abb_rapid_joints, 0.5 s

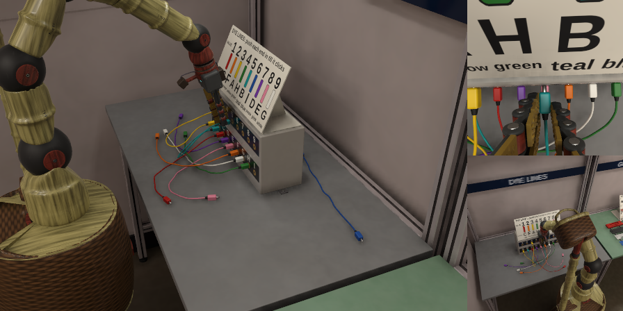R joints -17 -3 30 101 -7 39 22, 558 140 1012, 24 0 -97, -1 -100 0, 13. Torso joints 169. Base. Camera 83 -1185 1737, 31 80 -52, 93 -38 -3
MoveAbsJ [-16.9,-2.7,29.6,101.0,-6.7,38.9,22.0], vmax, fine, tool0;
g_MoveTo 12.7;
Set_torso [169.4];
Set_base [0.0,0.0,0.0];

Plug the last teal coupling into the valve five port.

MoveAbsJ [-16.1,0.4,29.1,97.8,-6.3,39.4,20.8], vmax, fine, tool0;
g_MoveTo 0.0;
Set_base [-0.2,0.0,0.0];
